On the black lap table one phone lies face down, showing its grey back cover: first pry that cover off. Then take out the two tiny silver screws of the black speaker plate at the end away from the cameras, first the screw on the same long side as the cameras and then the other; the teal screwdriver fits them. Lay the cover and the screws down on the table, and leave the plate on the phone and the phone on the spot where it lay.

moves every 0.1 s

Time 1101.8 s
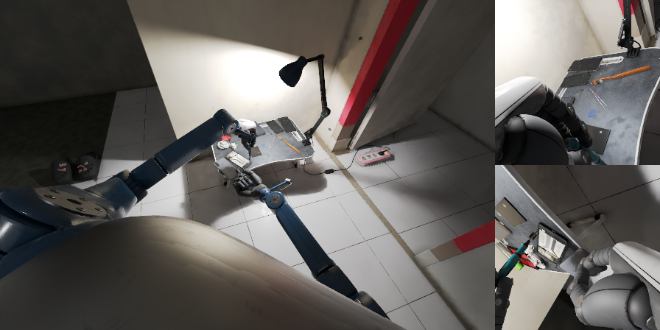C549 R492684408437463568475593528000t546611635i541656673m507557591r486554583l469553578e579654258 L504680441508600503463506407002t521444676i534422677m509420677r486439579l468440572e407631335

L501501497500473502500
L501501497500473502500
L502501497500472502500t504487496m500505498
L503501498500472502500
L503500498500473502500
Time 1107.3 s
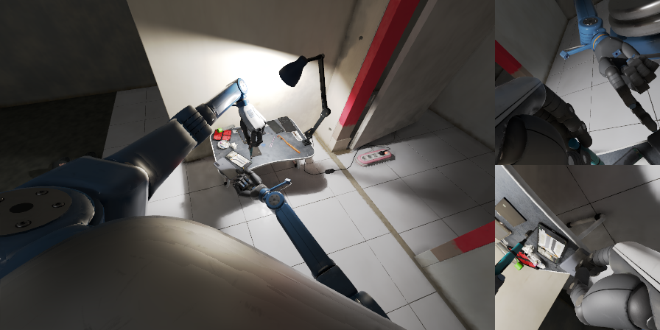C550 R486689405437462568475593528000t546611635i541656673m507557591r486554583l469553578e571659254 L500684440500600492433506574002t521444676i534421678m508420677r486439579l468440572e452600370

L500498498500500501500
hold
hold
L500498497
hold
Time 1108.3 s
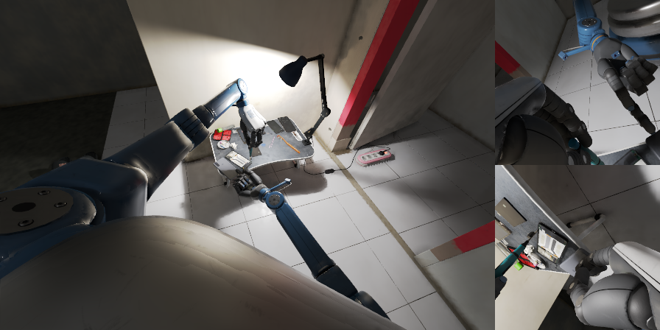C550 R486689405437463568475593528000t546611635i541656673m507557591r486554583l469553578e571659254 L500683439499600492433505574002t521444676i534421678m508420677r486439579l468440572e449602369

L500500498
L500501498
L501501498
L500501498
hold
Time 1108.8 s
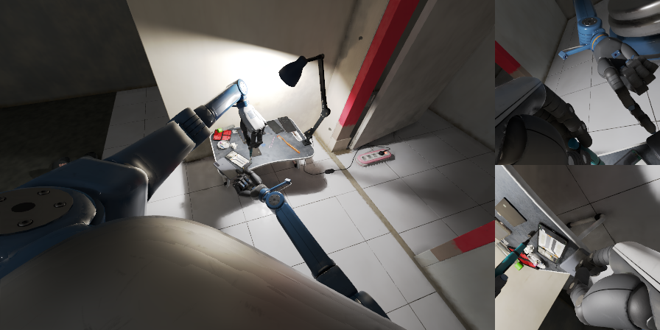C550 R486689405437462568475593528000t546611635i541656673m507557591r486554583l469553578e571659254 L500684439499600492433506574001t520444676i534421678m508420677r486439579l468440572e451602369

hold
L500498498
L500496498
hold
hold
L500499498
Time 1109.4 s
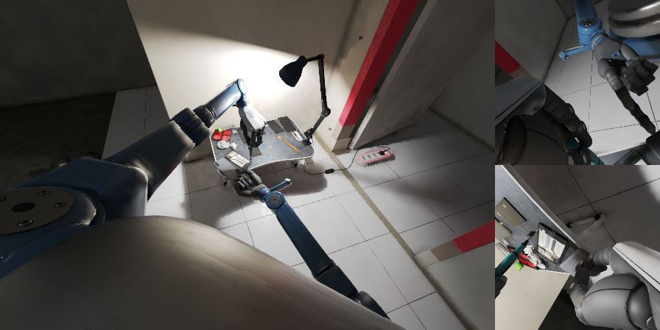C550 R486689405437463568475593528000t546611635i541656673m507557591r486554583l469553578e571659254 L500683439499600492433506574002t520444676i534421678m508420677r486439579l468440572e450602369

L500500498
L500501498t502487496i498508497m500505498
L500501498
hold
L499501498
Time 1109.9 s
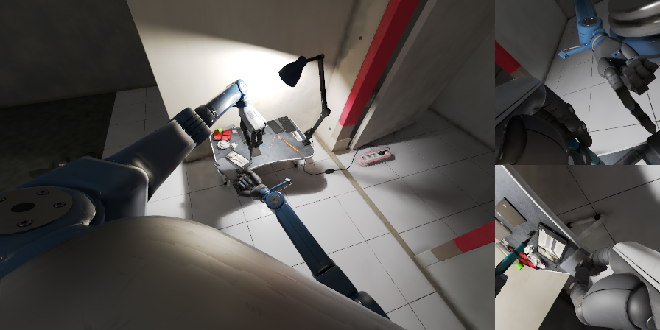C550 R486689405437463568475593528000t546611635i541656673m507557591r486554583l469553578e571659254 L500684440499600492433506574001t520444676i534421678m508420677r486439579l468440572e451601369

hold
hold
L499498498
L499496498
hold
hold
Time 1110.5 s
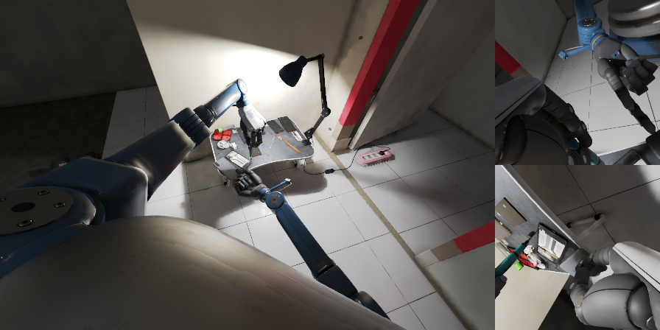C550 R486689405437463568475593528000t546611635i541656673m507557591r486554583l469553578e571659254 L499683440499600492433506574002t520444676i534421678m508420677r486439579l468440572e450602369

L500499498
L500500498
L500501498
L500501498
L500501498
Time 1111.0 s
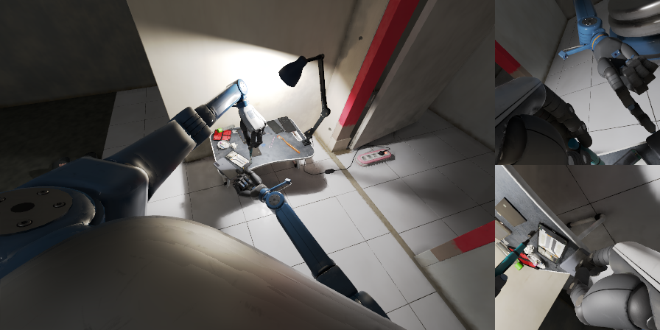C550 R486689405437462568475593528000t546611635i541656673m507557591r486554583l469553578e571659254 L500684440499600492433506574001t520444676i534421678m508420677r486439579l468440572e451601370

hold
L499501498
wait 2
L499498498
L499496499
hold
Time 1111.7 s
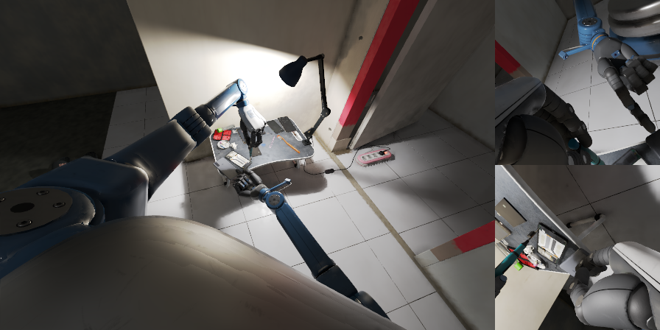C550 R486689405437463568475593528000t546611635i541656673m507557591r486554583l469553578e571659254 L499684440499600492433506574002t520444676i534421678m508420677r486439579l468440572e451601370

hold
hold
L501498498
hold
hold
L500499498
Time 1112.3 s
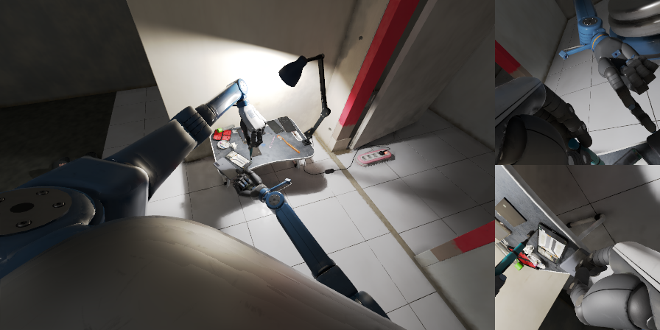C550 R486689405437463568475593528000t546611635i541656673m507557591r486554583l469553578e571659254 L500684440499600492433506574002t520444676i534421678m508420677r486439579l468440572e452601370

L500500498
L500501498
hold
L499501497
hold
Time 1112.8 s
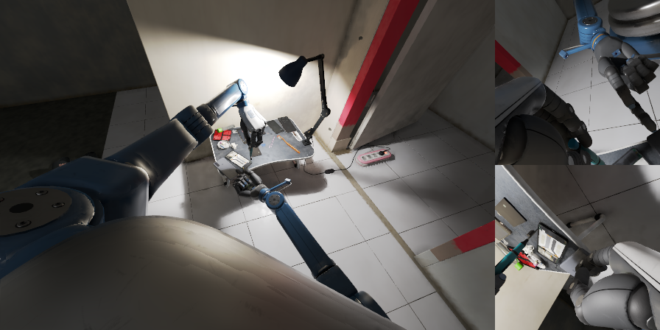C550 R486689405437463568475593528000t546611635i541656673m507557591r486554583l469553578e571659254 L500684440499600492433506574002t520444676i534421678m508420677r486439579l468440572e453600370

hold
L499498497
L499496497
hold
hold
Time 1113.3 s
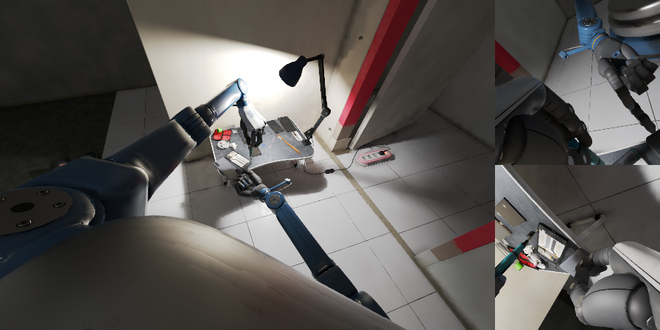C550 R486688405437463568475593528000t546611635i541656673m507557591r486554583l469553578e571659254 L500683440499600492433506574002t520444676i534421678m508420677r486439579l468440572e451601369

hold
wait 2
Li498509497m501504499
hold
Lt502486495i499506498m500506497
hold
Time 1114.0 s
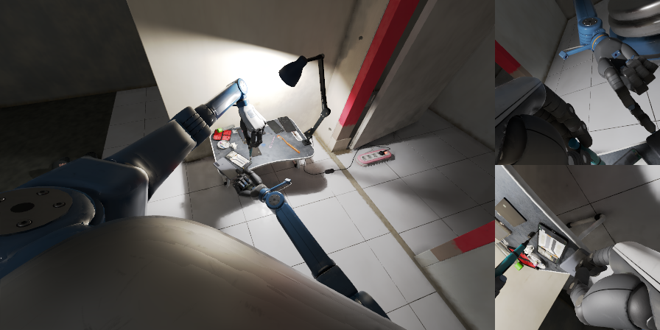C550 R486689405437463568475593528000t546611635i541656673m507557591r486554583l469553578e571659254 L500683440499600492433506574002t521443676i534421678m509420677r486439579l468440572e451601369

hold
hold
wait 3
L500498497
L500499497
L500500497
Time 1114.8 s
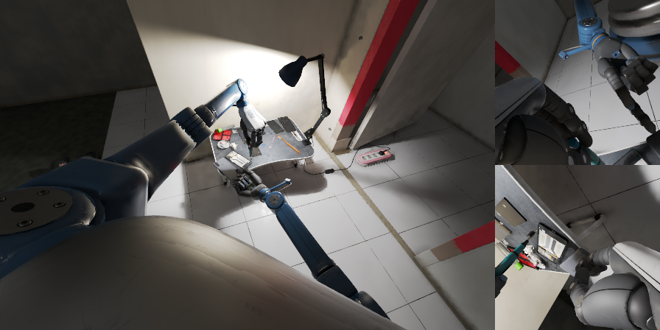C550 R486689405437463568475593528000t546611635i541656673m507557591r486554583l469553578e571659254 L500684440499600492433506574001t521443676i534421678m509420677r486439579l468440572e451601369

L500500497
L500500498
L499501498
hold
hold
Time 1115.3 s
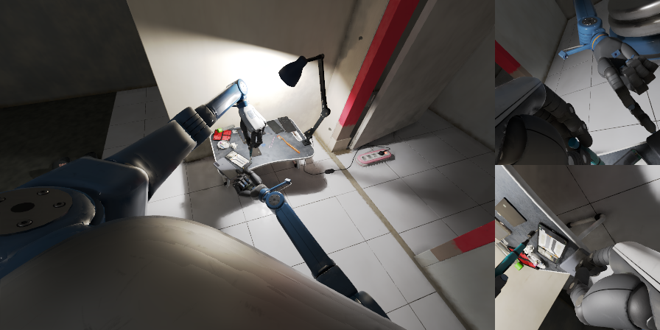C550 R486689405437463568475593528000t546611635i541656673m507557591r486554583l469553578e571659254 L500684440499600492433506574001t521443676i534421678m509420677r486439579l468440572e451601370

L499501498500495500500e493502500
L499501498500489500500
L498501497500483500500
L499501497500478499500
L498501497500476499500
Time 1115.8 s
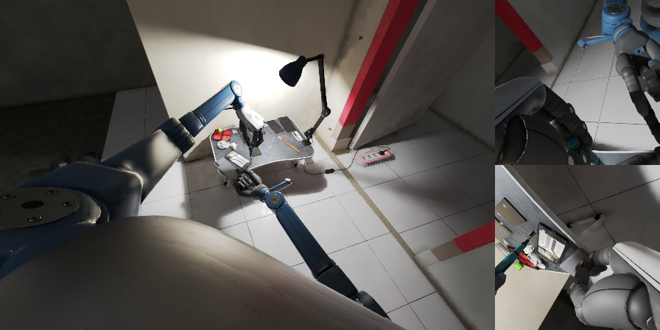C550 R487687406438463569475593528000t546611635i541656673m507557591r486554583l469553578e570657253 L502683440500600492419505558001t521443676i534421678m509420677r486439579l468440572e438607367

L498501498500475499500t503487496i498507498
L498501498500475499500
L498501498500476498500
L499501498501480498500
L499501498501486499500
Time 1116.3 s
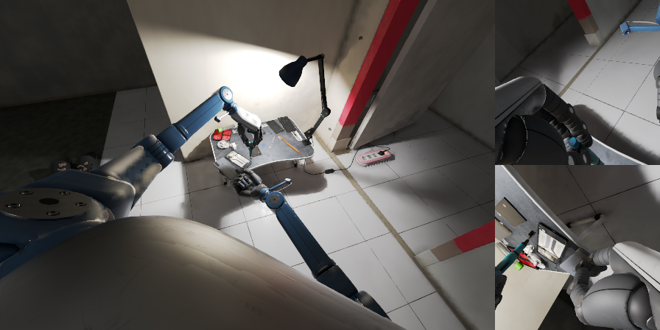C550 R487687406438463569475593528000t546611635i541656673m507557591r486554583l469553578e570657253 L501683440504600493402505517001t521443676i534421678m509420677r486439579l468440572e420617358

L500501498500492499500
hold
hold
hold
L500501498501495500500
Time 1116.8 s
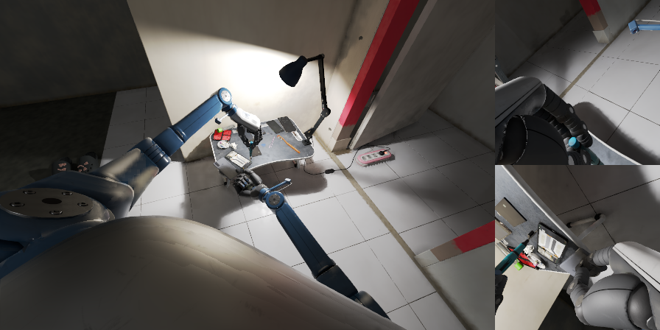C550 R487687406438463569475593528000t546611635i541656673m507557591r486554583l469553578e570657253 L501683439505600493401506511001t521443676i534421678m509420677r486439579l468440572e417619357

L499501498500488500500e486504492
L498501498500481500500
L498502498500476500500
L499502497500474500500
L499502497501474500500i497508497m500506498
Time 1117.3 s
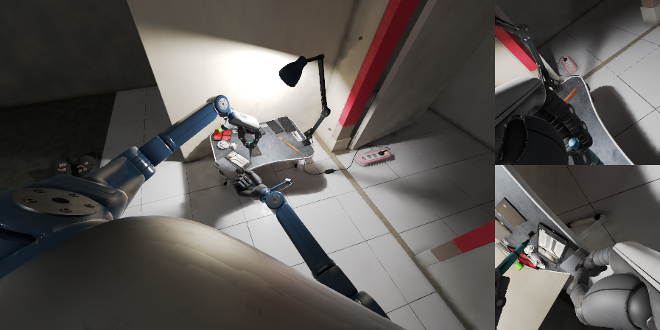C550 R486689405437462568475593528000t546611635i541656673m507557591r486554583l469553578e571659254 L499684439506600496405505471001t521443676i534421678m509420677r486439579l468440572e405623348

L499502497501474500500
L499502497501474499500
L500502497500474499500
L500502497500474500500
L500502497500474501500
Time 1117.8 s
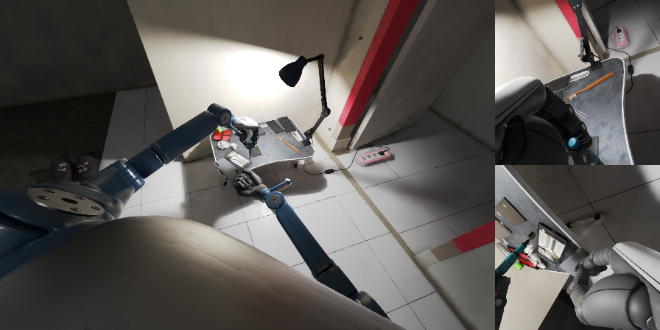C549 R492684408436463568475593528000t546611635i541656673m507557591r486554583l469553578e579654258 L505680442508600500430505428002t521443676i534421678m509420677r486439579l468440572e404624342

L501502497501474501500
L501502497501474501500
L501502497500474501500
L501501497500474501500
L501501498500475501500
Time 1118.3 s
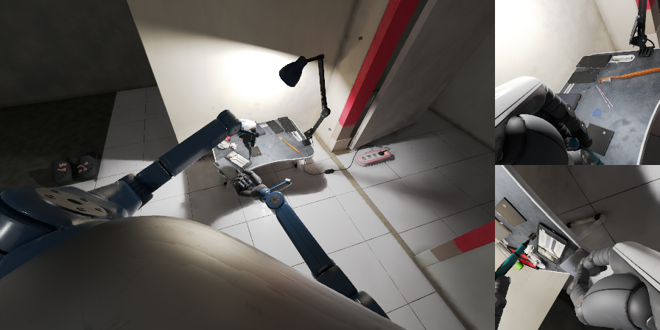C549 R492684408437463568475593528000t546611635i541656673m507557591r486554583l469553578e579654258 L505680441508600504472506404002t521443676i533421678m509420677r486439579l468440572e409633335

L501501498500479502500
L501501498500485502500
L501501499500492502500
hold
hold
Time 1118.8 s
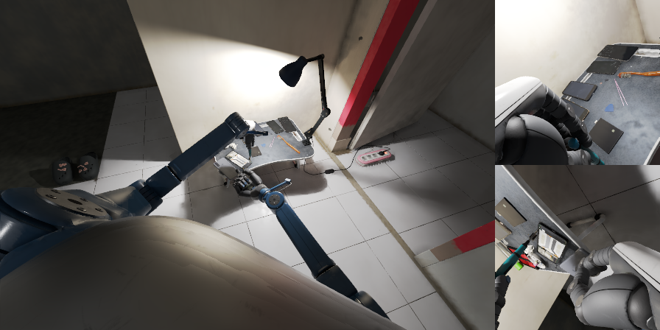C549 R492684408437463568475593528000t546611635i541656673m507557591r486554583l469553578e578654258 L505680442506600505490506401002t521443676i533421678m509420677r486439579l468440572e417638333

hold
L501499499500500500500
L501496499
hold
L501497500
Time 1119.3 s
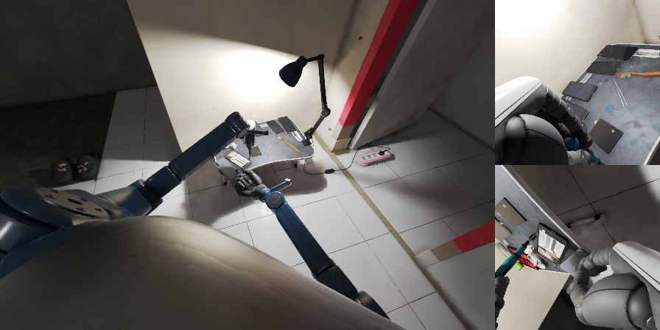C550 R486689405437463568475593528000t546611635i541656673m507557591r486554583l469553578e571659254 L499683438506600505489506401002t521444676i533421678m509420677r486439579l468440572e410642331

hold
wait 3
L500499500
L500499501
hold
hold
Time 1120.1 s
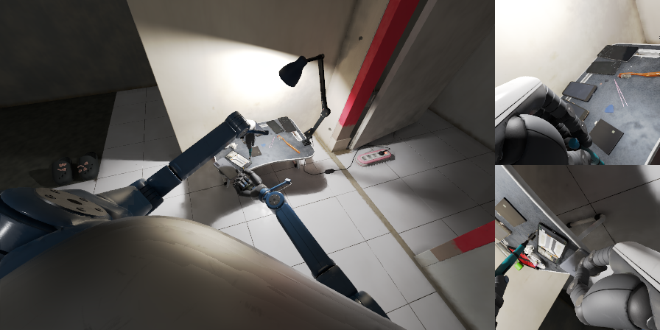C550 R486689405437463568475593528000t546611635i541656673m507557591r486554583l469553578e571659254 L499684439506600505489506401002t521444676i533421678m509420677r486439579l468440572e410642331

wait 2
L500499499
L500500499
hold
L500501500
L500501500
L500501499
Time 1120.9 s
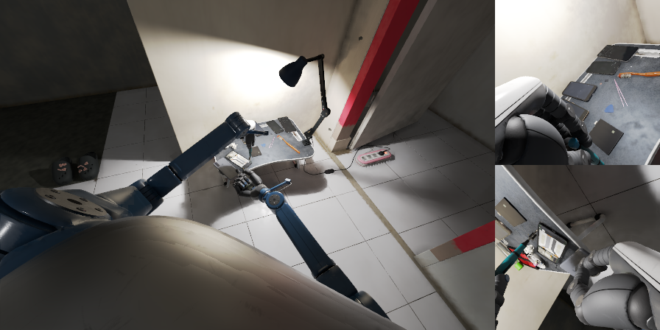C549 R492684408437463568475593528000t546611635i541656673m507557591r486554583l469553578e578654258 L505680442506600505490506401002t521444676i533421678m509420677r486439579l468440572e417638333

hold
hold
L500501499500494500500
L500501499500488500500
L501501498500481501500
L501501498500476501500
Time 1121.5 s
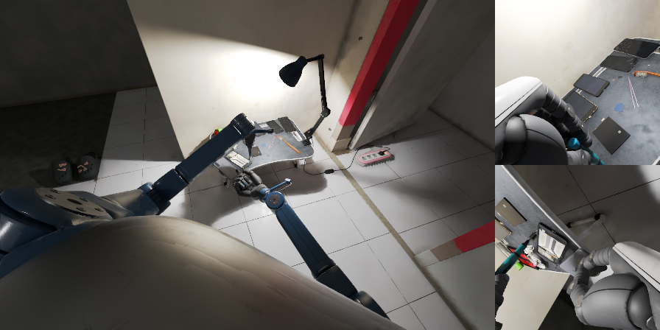C549 R492684408437463568475593528000t546611635i541656673m507557591r486554583l469553578e578654258 L505680442505600507511506401002t521444676i533421678m509420677r486439579l468440572e423641332

L502501498499473501500
L501501498499473501500
L502501498500473502500e539505504
L502501498500473502500
L502501499499473502500
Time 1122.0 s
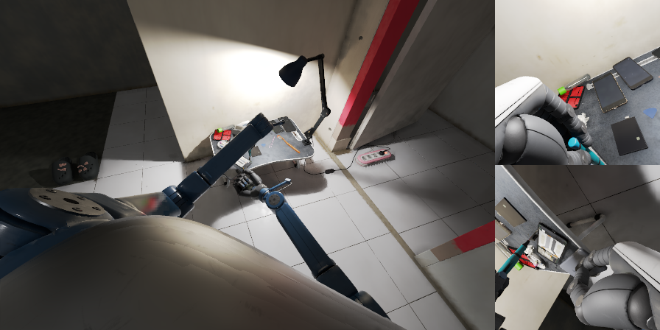C550 R488683406439463570475593528000t546611635i541656673m507557591r486554583l469553578e570653253 L502678439502600509555506417002t521443676i533421678m509420677r486439579l468440572e435644331

L502501499499473501500
L502501498499473501500
L502501498499473502500
L503501499499473502500e541487511
L503501499499473502500t502487496m500505498
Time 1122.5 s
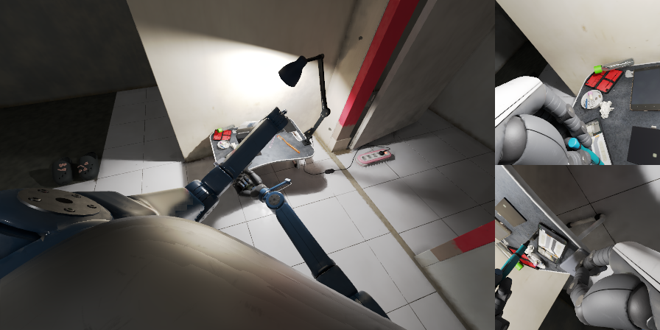C549 R488683406439462570475593528000t546611635i541656673m507557591r486554583l469553578e570653253 L502678439498600508588505453002t521444676i533421678m509420677r486439579l468440572e456641334

L501501499499473501500
L502501499499474501500
L501500500500478501500e539486505
L501500499500484501500e538490499
L501501498500492501500
